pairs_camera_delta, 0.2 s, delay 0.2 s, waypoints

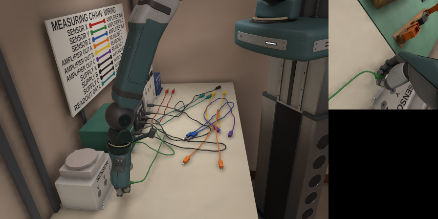R -116 222 752, -2 53 85, -11 84 -53, 9, tips 13 34 124, 24 57 125, 7 59 126. Base. Camera 567, -9 -89 -44

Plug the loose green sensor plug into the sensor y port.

position x=-14 y=-4 z=+2 rotation rx=-0.2 ry=+3.7 rz=+1.2 grip=-9 thumb thumb_x=+3 thumb_y=+13 thumb_z=-3 index index_x=-1 index_y=-5 index_z=-2 middle middle_x=-1 middle_y=-8 middle_z=-3 | base forward=+1 left=+0 turn_left=+0.0
